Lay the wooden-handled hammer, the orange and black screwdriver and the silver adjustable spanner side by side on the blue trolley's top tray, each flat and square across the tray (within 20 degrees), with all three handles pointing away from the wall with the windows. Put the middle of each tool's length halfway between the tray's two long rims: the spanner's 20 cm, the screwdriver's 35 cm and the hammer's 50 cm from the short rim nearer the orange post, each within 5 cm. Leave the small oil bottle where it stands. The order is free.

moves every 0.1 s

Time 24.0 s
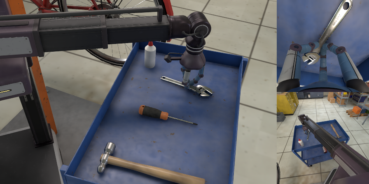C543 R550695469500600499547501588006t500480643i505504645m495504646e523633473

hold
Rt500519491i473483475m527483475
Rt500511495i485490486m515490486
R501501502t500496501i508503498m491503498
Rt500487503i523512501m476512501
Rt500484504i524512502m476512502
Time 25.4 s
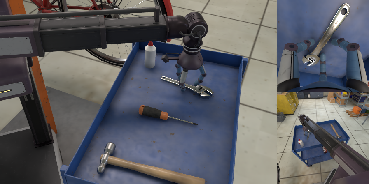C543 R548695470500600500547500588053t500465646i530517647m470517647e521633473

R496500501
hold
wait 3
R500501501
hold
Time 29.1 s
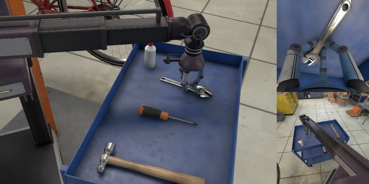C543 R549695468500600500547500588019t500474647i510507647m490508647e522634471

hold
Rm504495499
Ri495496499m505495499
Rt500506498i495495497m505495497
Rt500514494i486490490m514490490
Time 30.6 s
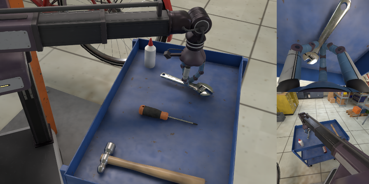C543 R549688468500600500547500588006t500479645i505503645m495503645e522628471

Rt500517492i478487482m521487483
hold
R500499501
hold
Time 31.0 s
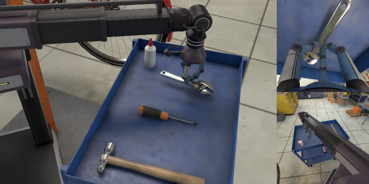C543 R549687468500600500547500588006t500479646i505502645m495502645e522626471

hold
R500499500500506500500
R500499500500513500500
R500499499500522500500
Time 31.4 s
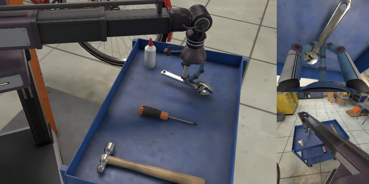C543 R549687468500600500554500584006t500479646i505502645m495502645e522625471

R500500498500530500500
R500500497500539500500
R499500496500546500500
R498499495500551500500
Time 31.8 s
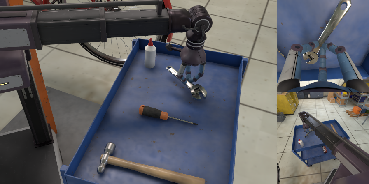C543 R549687467500600501585500553006t500479646i505502645m495502645e522626470

R497499494499553500500
R496499494499554500500
R495500494500554500500
R494500495500554500500
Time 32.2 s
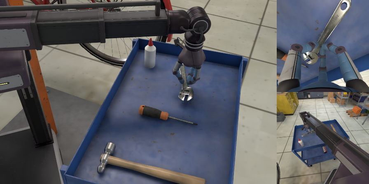C543 R548687465500600500600500503006t500479646i505502645m495502645e521625468

R493500495500554500500
R492499496500554500500
R491499497500554500500
R491499498500554500500
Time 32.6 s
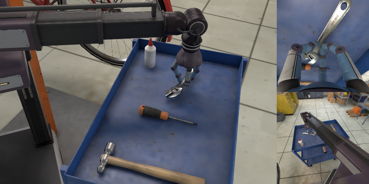C543 R545687463501600501579500438006t500479646i505502645m495502645e518626467

R490499499500554501500
R490499500500554501500
R490499500500553500500
R490499501500549500500
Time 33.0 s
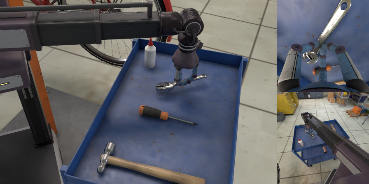C543 R542687462501600500530500405006t500479646i505502645m495502645e515626466

R491499502500545500500
R493499503500538500500
R494499503500532500500
R496499503500525500500
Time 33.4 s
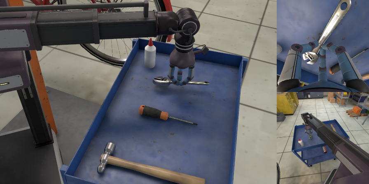C543 R540687463501600500487500401006t500479646i505502645m495502645e512626466

R496499502500518501500
R498499502500511501500
hold
hold
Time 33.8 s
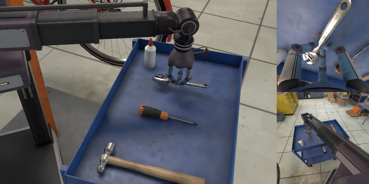C543 R539687463500600500475500403006t500479646i505502645m495502645e511626467

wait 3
R500500501
hold
R500501501
R500502501
R500503501
R500504501
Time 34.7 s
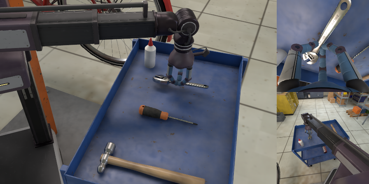C543 R539688463500600500475500403006t500479646i505502645m495502645e511626467

R500505501
R500505501
R500506501e509507478
R500506501e509507478
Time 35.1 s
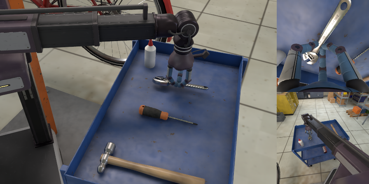C543 R539690463500600500475500403006t500479646i505502645m495502645e511628467

R500506501e509507479
R500506501e509507479
R500506501e509507479
R500506501e509507479
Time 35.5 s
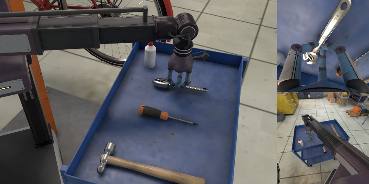C543 R539692463500600500475500403006t500479646i505502645m495502645e511630467

R500506501e509507479
R500505502e509507479
R500505502e509506479
R500498501e509499478
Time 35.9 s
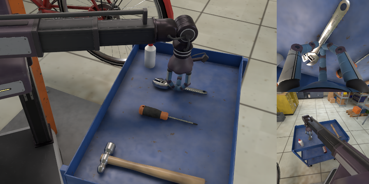C543 R539694463500600501475501403006t500480645i505503645m495503645e512632466

hold
hold
hold
hold
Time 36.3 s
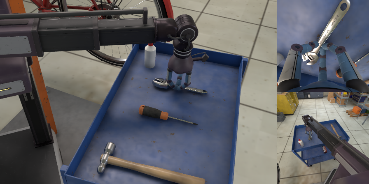C543 R539693463500600501475501403006t500479646i505503645m495502645e511631466

R500500501t500516492i480489484m520489484
Rt500508496i492496493m507496493
Rt500498500i510506500m489507500
Rt500492501i520512502m480512502
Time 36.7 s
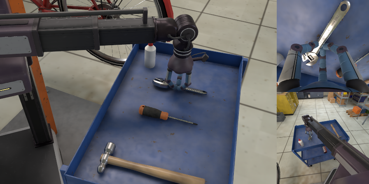C543 R539693463500600500475500403011t500479645i508505644m492505644e511631466

Rt500491501
Rt500493501
hold
Ri502501500
R500500501499500499500t500501501
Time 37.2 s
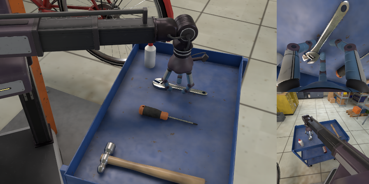C543 R539693463500600500475500403042t500470646i525515647m475514647e511631466

R500500502496500495500
R499499502491500491500t500501500
R498496503486500485500
R497490503480500480500
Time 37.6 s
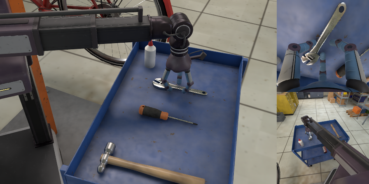C543 R539693462508599493474495403042t500471647i525515647m475514647e507631470

R497481504475500474500
R496470502474500468500
R493460497478499462500
R487455487486497459500
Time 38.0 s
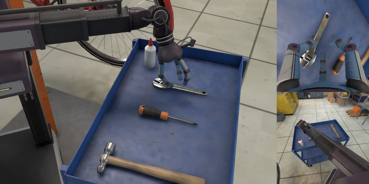C543 R539684462539586467469478407042t500471647i525515647m475514647e488631483

R477458471499494460500
R469466457508493467500
R461479444510495478500
R459490440507499489500
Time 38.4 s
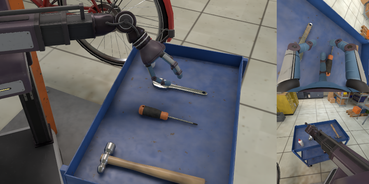C543 R532672452569566470469490406042t500471647i525515647m475514647e461631469

R462500442502502498500
R467507450498505504500
R475513460497505510500
R482518473498505513500
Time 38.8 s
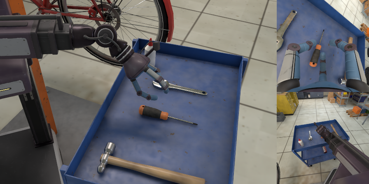C543 R520671433570565471466494406042t500471647i525515647m475514647e449631455

R491519485501503514500
R496517494502502512500
hold
R500506502
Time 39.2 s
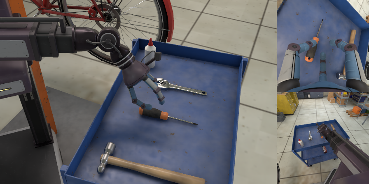C543 R516677427559575469464490407042t500471647i525515647m475514647e453631452

hold
hold
hold
R501505502501500504500t500496500i503502500m497502500
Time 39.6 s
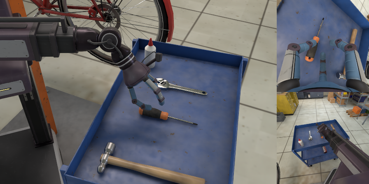C543 R516678427558575469464490407042t500471647i525515647m475515647e453631452

R501511502502501508500t500490500i508505500m492505500
R501517502502501515500t500487500i511506500m489506500
R502522503502501521500
R502526504504500527500
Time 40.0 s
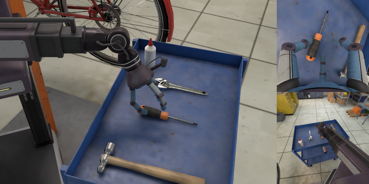C543 R516684428544585471466486407066t500459647i535520647m465520647e460631451

R502527503508499531500
R502524502513499530500
R502518501517499526500
R502511501517500521500
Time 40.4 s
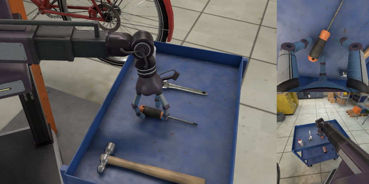C543 R516692428515598485471490405068t500458647i536521647m464521647e477631446

R502506500516500516500
R501502500512500513500
R501499500509500509500
R501498501506500506500
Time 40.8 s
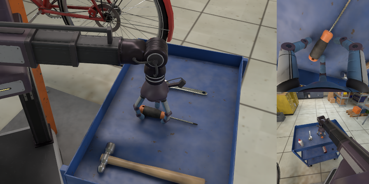C543 R516694428503600497472498404068t500458647i536521647m464521647e487631438

hold
hold
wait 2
R500498501
R500501501
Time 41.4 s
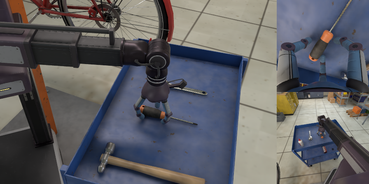C543 R516694428500600501472501404068t500458647i536521647m464521647e489631437

R500502501
hold
hold
hold
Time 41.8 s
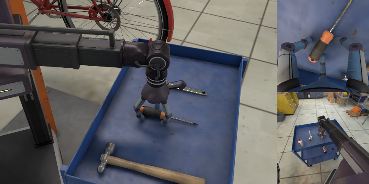C543 R516695428500600501472501404068t500458647i536521647m464521647e489633437

Rt500501500i499499500m501500500
Rt500505500i495497500m505497500
hold
R500497500500499500500t500505500i495497500m505497500
Rt500505500i495497500m505497500
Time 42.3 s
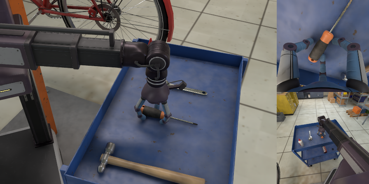C543 R516695428500600501472501404057t500463647i531518647m469518647e489633437

R501497500t500505500i495497500m505497500
R501497500t500505500i495497500m505497500
Rt500505500i495497500m505497500
Rt500505500i495497500m505497500
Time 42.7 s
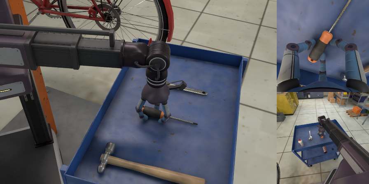C543 R516695428500600501473501404045t500469647i526515647m474515647e489633436

Rt500505500i495497500m505497500
Rt500500499i495497500m506497500
Rt500499499i494497499m506496499
Ri495497500m506496499
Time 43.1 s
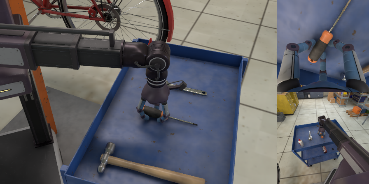C543 R516695428500600501473501404037t500469646i520512647m479513647e489633436

Ri495497499m506496499
Rt500499500i500500499m505496499
Rt500510497i489493494m511493494
Rt500521492i478487486m521487486
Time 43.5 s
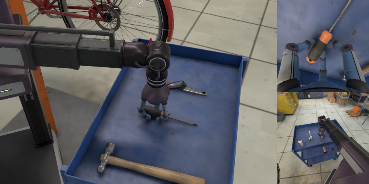C543 R516695428500600501473501404029t500469646i515509645m485510645e489633436

Rt500529487i470482479m528483479
Ri477484483m521483484
Rt500527488i485483488m513485490
Rt500509498i480493487m519493488
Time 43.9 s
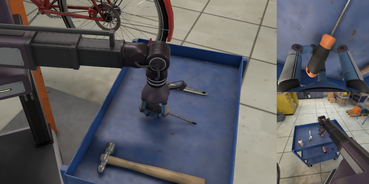C543 R516695428500600501473501404000t500488639i505499639m494499639e489633436

Ri479493487m520494488
Rt500510496i477493485m522493486
Rt500514493i476490483m524490484
Rt500516492i475489482m525490483
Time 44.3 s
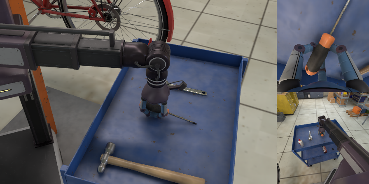C543 R516695428500600501473501404000t500488642i505499641m495499640e489633436

Rt500517491i474489481m526490482
Rt500513493i479491486m520492487
Rt500504497i492497495m507497495
Rt500499500i500500499m500500499
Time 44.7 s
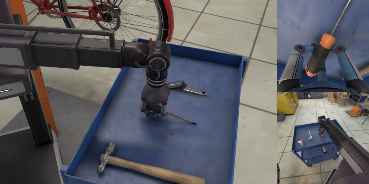C543 R516695428500600501473501404000t500487643i505499643m494499643e489633436

Rt500498500i501501499m499500499
Rt500498500i501501499m499501499
Rt500498500i502501499m499501499
Rt500494501i507505501m493505501
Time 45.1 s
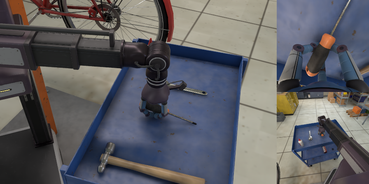C543 R516695428500600501473501404004t500485644i507500642m492500642e489633436

Rt500486502i514510503m487511503
Rt500478502i519514504m482514504
Rt500475501i519514503m481514503
Rt500482500
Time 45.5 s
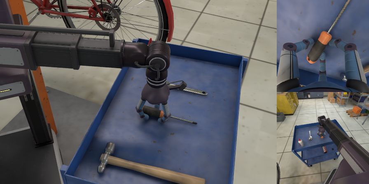C543 R516695428500600501473501404052t500460646i527515646m474514646e489633436

Rt500496501m492506501
Rt500505500
Rt500507500i502501500
Rt500505500i501501500
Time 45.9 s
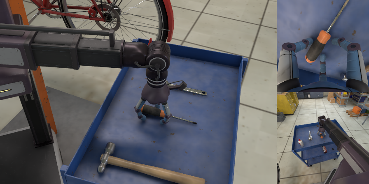C543 R516695428500600501473501404059t500461646i531518646m469518647e489633436

hold
hold
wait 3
R500496502
R500494502
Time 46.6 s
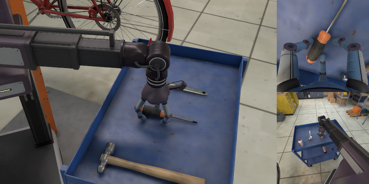C543 R516695428500600501473501404058t500463647i532518646m469518647e489633436

R500493502
R500494501
hold
hold
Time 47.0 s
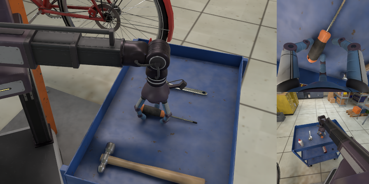C543 R516694428500600501473501404058t500463647i532518646m469518647e489632436

hold
R501497502499499500500t500504500i497498500m503498500
R501497503t500505500i496498500m504497500
R501497504500498500500t500505500i496498500m504497500
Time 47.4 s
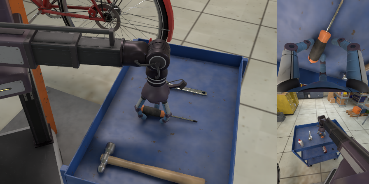C543 R516694428500600500473500404053t500466647i530517646m470517647e489632437

R500497505500497500500t500505500i496498500m504497500
Rt500505500i496498500m504497500
R500497504500498500500t500501500i496498500m505497500
Rt500499500i496498500m505497500
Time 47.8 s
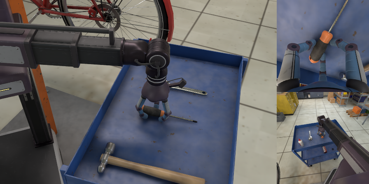C543 R516694429500600500476500403044t500470647i526515646m474515647e489632437

Ri496498500m505497499
Ri496498500m505497499
Ri496498500m505497499
Ri496497500
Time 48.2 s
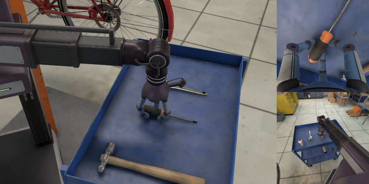C543 R516694429500600501476501403039t500468647i521513646m479513647e489632437

Ri496497500m504497500
Ri496497500m499500500
Ri496497500m499500500
Rt500502499i499499499m502499499
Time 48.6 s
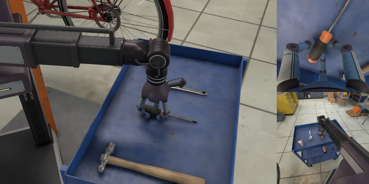C543 R516694429500600500476501403035t500467647i517510647m479512647e489632437

Rt500507498i494496497m508495497
Rt500512496i489493494m514492494
Rt500514496i486491493m515491493
Ri489492494m510491495
